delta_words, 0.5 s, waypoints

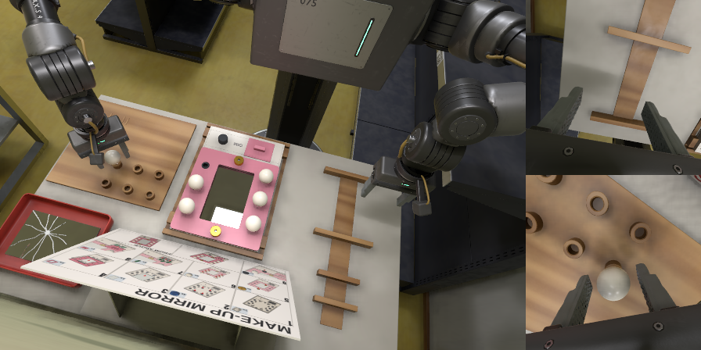R -310 719 416, 0 100 1, -85 0 -53, 56. L 343 635 302, 0 100 0, -97 0 23, 74. Base. Camera 767, 9 88 47, 100 -10 0

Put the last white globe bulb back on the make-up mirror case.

R right 0 tipaway 0 close 15 L right 0 B500500500
